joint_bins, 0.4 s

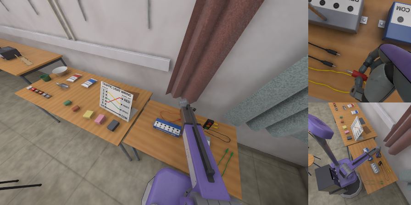R joints -19 76 149 -20 -78 -132, 669 98 90, 60 -49 -63, -67 12 -73, 0, tips 18 35 104, 19 59 104, 7 34 78, -8 30 70, -17 31 63. Torso joints 709. Base. Head 23 49. Camera 28 202 926, 61 26 -75, 39 -92 0

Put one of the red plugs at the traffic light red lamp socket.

123 127 108 116 148 189 0 128 128 128 128 128 128 128 128 128 128 128 128 128 128 128 128 128 128 128 128 128
